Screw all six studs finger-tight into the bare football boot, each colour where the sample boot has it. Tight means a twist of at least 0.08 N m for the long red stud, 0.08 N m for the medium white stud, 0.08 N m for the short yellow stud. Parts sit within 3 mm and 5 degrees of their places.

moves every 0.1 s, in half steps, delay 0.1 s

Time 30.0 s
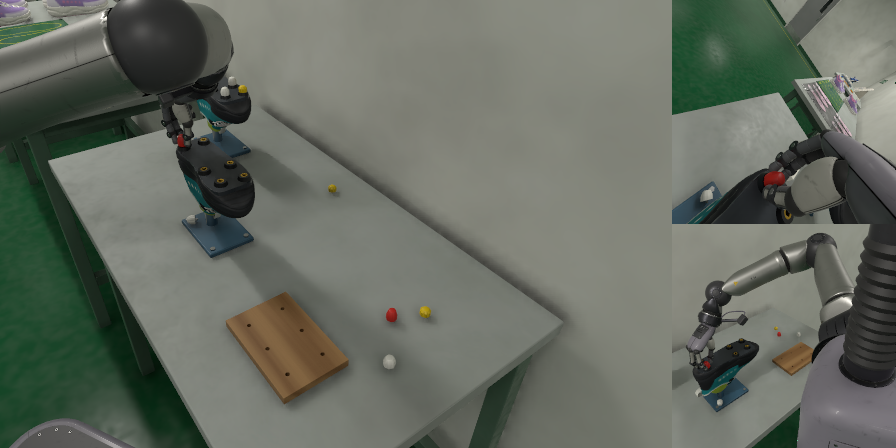C537 R432611455500600500427500568012t511526605i520551605m505551606r492536547e455543371

R498500500500390498500t501497500i500504500m500504500
R498500500500364500500t501494500i500507500m500507500r500499502
R496500501500358502500m500507499r500499504
R496498501500356502500i500503500m501504499r500498505
R496498501500356502500m501501500r500499505
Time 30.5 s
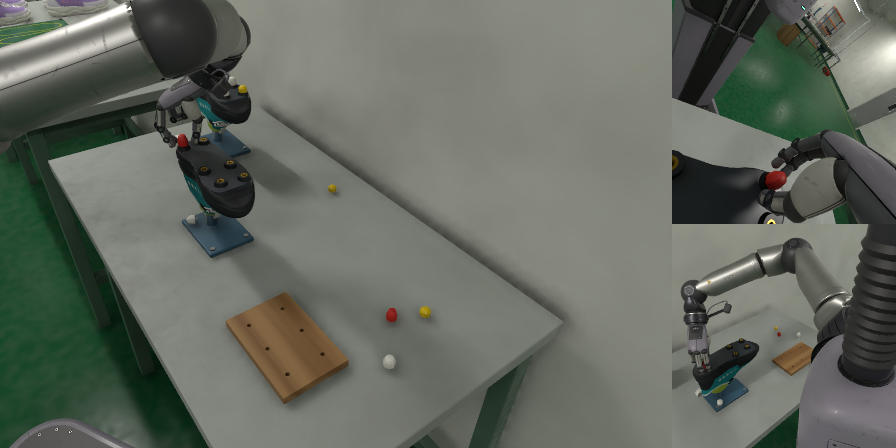C537 R432612455500600500402500479026t512521605i520558605m505559605r492534551e453545392

R496498501500356500500r500500504
R496498501500356500500
R498498500500356498500
R498498498500356498500
R498498498500358498500e466466529
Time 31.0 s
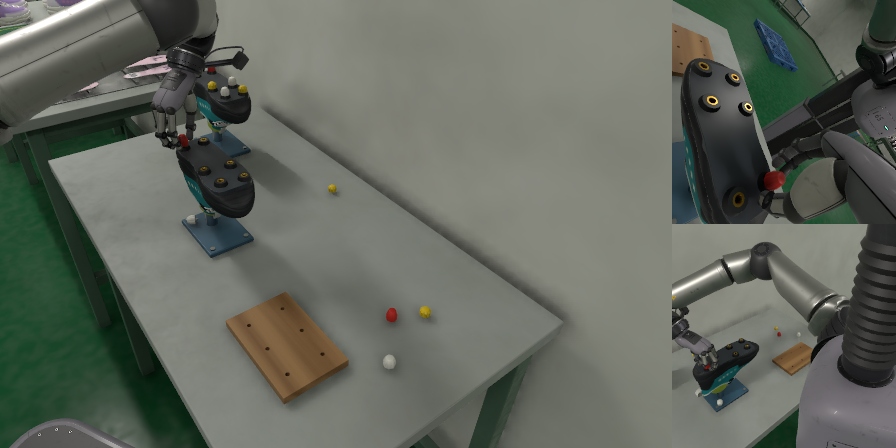C537 R431612455499600500487500401026t512520605i520558605m506559605r492534555e444544410

R498496498500358498500
R500496500500358498500
R498498500500358500500
R498498500500358500500
R498498498500358500500
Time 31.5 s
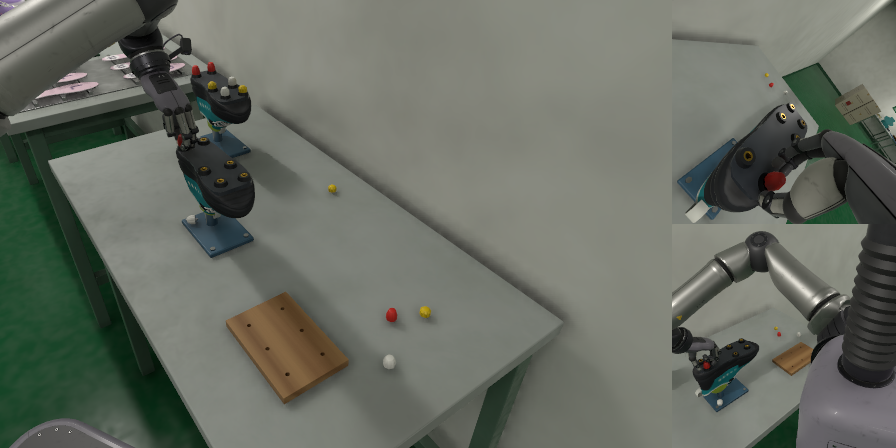C537 R431612454500600500583500444026t512520605i520558605m506559605r492534555e441536408

R498498498500356500500r500500501
R498498498500356500500
R498498498500358500500
R498498500500358500500
R496498501502358500500
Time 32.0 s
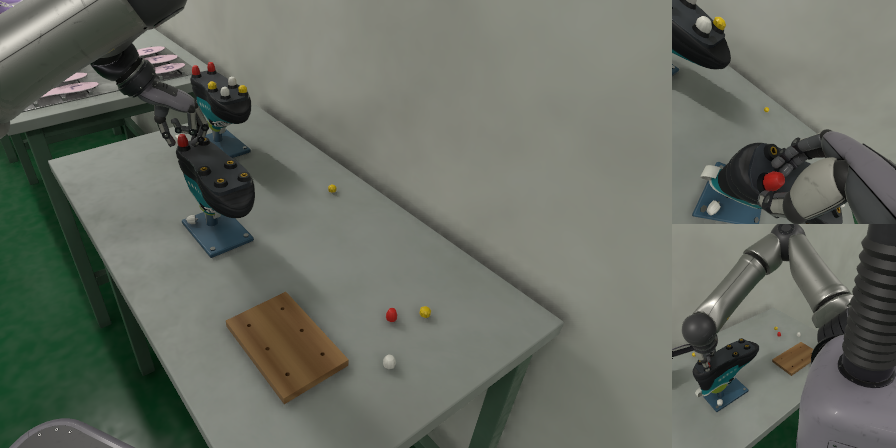C537 R432612454499600499592501540026t512520605i520558605m506559605r492534556e450534389

R496498501502378498500t500506500i500495500m500495500
R496498501502418498500
R498498500502458498500t500506500i500494500m500494500
Rt500505500i500494500m500494500
Rt500505500i500494500m500494500
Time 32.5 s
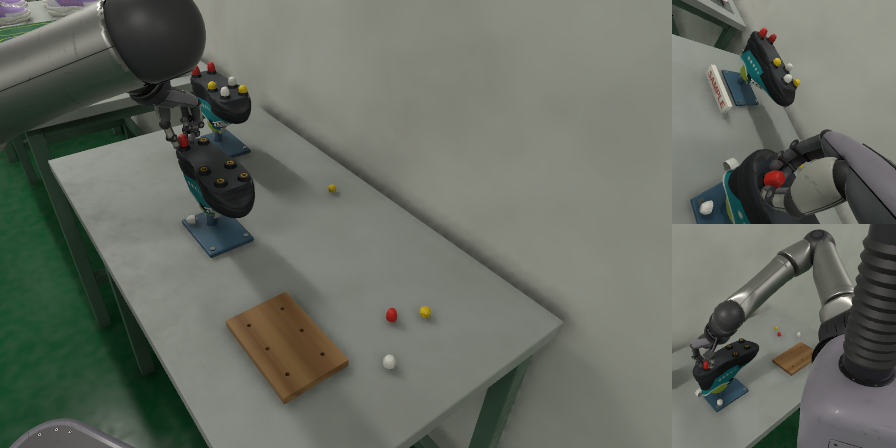C537 R432611454501600500553499585013t512526605i520552606m506552606r492534556e455541373

Rt501500500i500494500m500500499
Rt501506498i499498499m499497498
R498500500t501513496i498495498m499494497r500500498
R498500500498528500500t501515495i498495497m500493497
R500500500498574502500i499494498m500494498r500500497
R500498502498616500500t501513496i499493497e466458610
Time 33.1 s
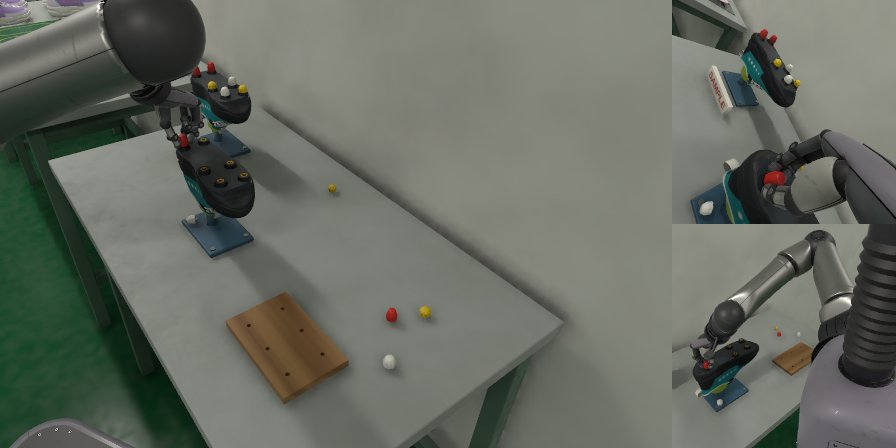C537 R432611454500600500561500580010t513528604i520550606m505550605r492534554e453538377

R498498502500636500500t501512496r500500498
R498498500500642498500t501514495i498492497r500500498
R498498500500644498500t502516494m500493497r500500498
R498498500500644498500t503519493i498492497r500500498
R498498500500644498500r500500498
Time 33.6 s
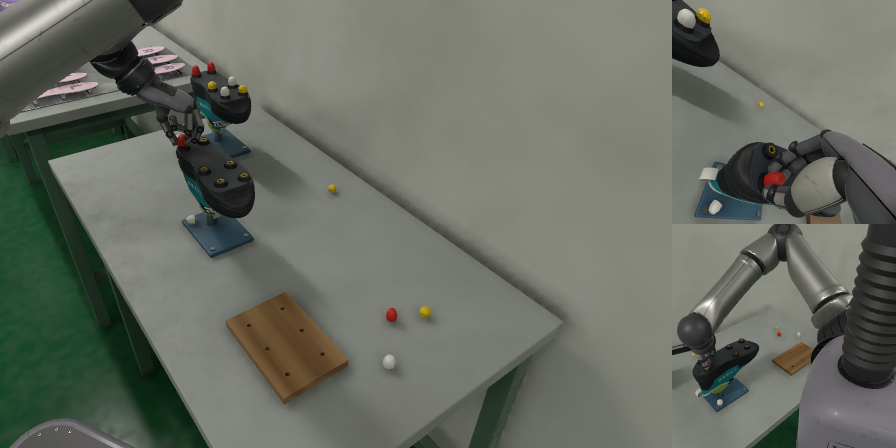C537 R431612454499600499599501487009t511528604i520549605m505550605r492534551e443534403

R498498498500644498500r500500498
R498498498500644500500t503518494r500501498
R500498498500642500500
R500498498500642500500
R498498498500642500500m499492497r499501499
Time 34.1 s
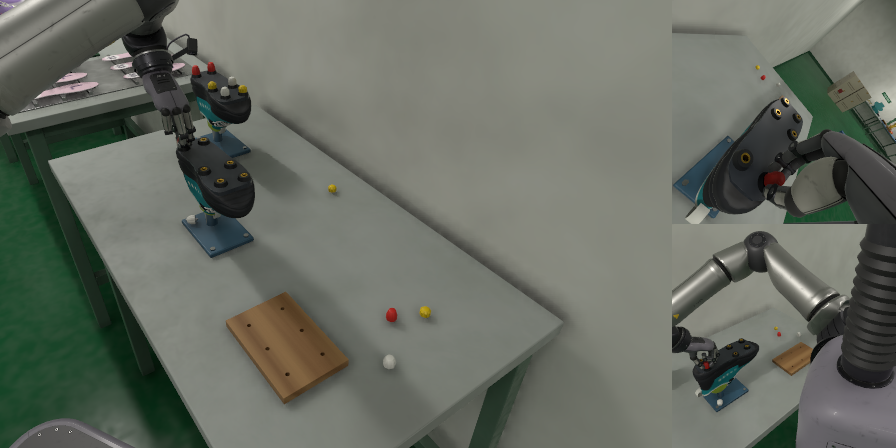C537 R431612454499600500522500402009t511528604i520549605m506550605r492535548e440539412

R498498498500644500500
R498498498500644500500
R498498498500642500500
R498498498500642500500
R498498498500642500500
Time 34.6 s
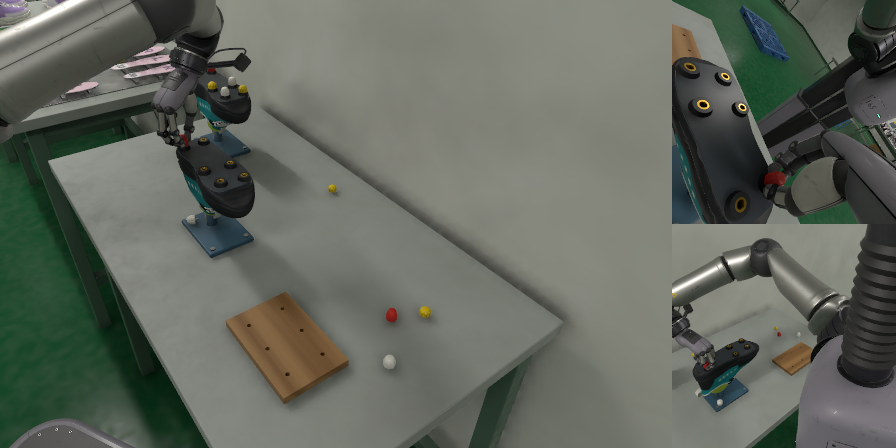C537 R431612455500600501422500437009t511528604i521549605m505550605r491536547e448543403

R498498498500644500500e548514391
R498498498500644500500
R498498500500644500500
R498498500500642500500t505517494i498491497e516502383
R496498501502620502500t502509497i499495498m500496498
